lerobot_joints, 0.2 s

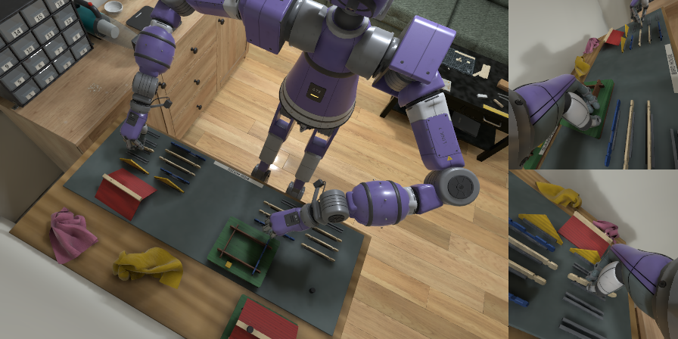R joints -8 81 -18 94 54 -15 27, 376 -478 39, 7 0 -100, 100 0 7, 0, tips 14 38 125, 24 51 126, 6 54 125, -10 40 61. L joints 71 50 -87 108 55 -35 16, 429 75 89, 3 -9 -100, -62 78 -9, 13, tips 15 -33 124, 24 -61 126, 6 -61 125, -10 -40 66. Torso joints 522. Base. Camera 739 54 970, -46 -13 -88, -45 89 11
{"right_j1.pos": -7.6, "right_j2.pos": 80.5, "right_j3.pos": -17.6, "right_j4.pos": 94.0, "right_j5.pos": 54.2, "right_j6.pos": -14.6, "right_j7.pos": 27.4, "right_grip.pos": 0, "right_thumb_x.pos": 14.4, "right_thumb_y.pos": 38.1, "right_thumb_z.pos": 124.8, "right_index_x.pos": 23.8, "right_index_y.pos": 51.0, "right_index_z.pos": 125.8, "right_middle_x.pos": 5.8, "right_middle_y.pos": 53.7, "right_middle_z.pos": 124.5, "right_ring_x.pos": -10.0, "right_ring_y.pos": 40.4, "right_ring_z.pos": 60.7, "left_j1.pos": 70.6, "left_j2.pos": 49.9, "left_j3.pos": -87.1, "left_j4.pos": 108.4, "left_j5.pos": 55.1, "left_j6.pos": -35.5, "left_j7.pos": 15.6, "left_grip.pos": 14, "left_thumb_x.pos": 15.0, "left_thumb_y.pos": -33.0, "left_thumb_z.pos": 124.2, "left_index_x.pos": 24.0, "left_index_y.pos": -61.2, "left_index_z.pos": 125.6, "left_middle_x.pos": 6.4, "left_middle_y.pos": -61.0, "left_middle_z.pos": 124.9, "left_ring_x.pos": -9.8, "left_ring_y.pos": -40.0, "left_ring_z.pos": 65.8, "t1.pos": 521.8, "forward.pos": 0.0, "left.pos": 0.0, "turn_left.pos": 0.0}

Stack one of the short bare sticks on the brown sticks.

{"right_j1.pos": -10.1, "right_j2.pos": 85.9, "right_j3.pos": -16.1, "right_j4.pos": 98.3, "right_j5.pos": 55.3, "right_j6.pos": -13.9, "right_j7.pos": 29.4, "right_grip.pos": 0, "right_thumb_x.pos": 16.8, "right_thumb_y.pos": 53.6, "right_thumb_z.pos": 119.2, "right_index_x.pos": 22.6, "right_index_y.pos": 47.2, "right_index_z.pos": 123.8, "right_middle_x.pos": 5.7, "right_middle_y.pos": 49.4, "right_middle_z.pos": 122.7, "right_ring_x.pos": -10.0, "right_ring_y.pos": 40.9, "right_ring_z.pos": 58.0, "left_j1.pos": 59.2, "left_j2.pos": 50.1, "left_j3.pos": -79.6, "left_j4.pos": 118.0, "left_j5.pos": 28.8, "left_j6.pos": -48.3, "left_j7.pos": 44.1, "left_grip.pos": 13, "left_thumb_x.pos": 15.0, "left_thumb_y.pos": -33.4, "left_thumb_z.pos": 124.2, "left_index_x.pos": 24.0, "left_index_y.pos": -61.3, "left_index_z.pos": 125.6, "left_middle_x.pos": 6.4, "left_middle_y.pos": -61.1, "left_middle_z.pos": 124.9, "left_ring_x.pos": -9.8, "left_ring_y.pos": -40.0, "left_ring_z.pos": 65.9, "t1.pos": 522.0, "forward.pos": 0.0, "left.pos": 0.0, "turn_left.pos": 0.0}
